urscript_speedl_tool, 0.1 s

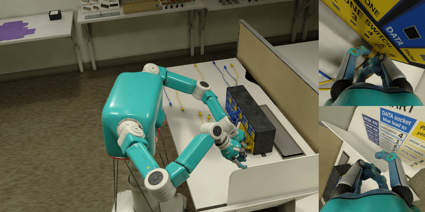R 285 989 958, 64 77 -8, -76 64 10, 0, tips 0 16 97, 19 0 123, 0 -16 73, -18 0 123. L 397 1260 1370, 58 80 16, 79 -60 13, 0, tips 0 -17 96, 13 0 121, 0 16 70, -10 0 120. Base. Camera 2014, -4 58 81, 100 7 0

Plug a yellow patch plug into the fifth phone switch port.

speedl(in_tool([0.000, 0.000, 0.000, 0.00, 0.00, 0.00]), a=5) # right
rq_move(255) # right
set_thumb([0.000, 0.000, 0.000]) # right
set_index([0.000, 0.000, 0.000]) # right
set_middle([0.000, 0.000, 0.000]) # right
set_ring([0.000, 0.000, 0.000]) # right
speedl(in_tool([-0.001, -0.009, -0.012, 0.00, 0.00, 0.00]), a=5) # left
rq_move(255) # left
set_thumb([0.000, 0.000, 0.000]) # left
set_index([0.000, 0.000, 0.000]) # left
set_middle([0.000, 0.000, 0.000]) # left
set_ring([0.000, 0.000, 0.000]) # left
set_base([0.000, 0.000, 0.00])
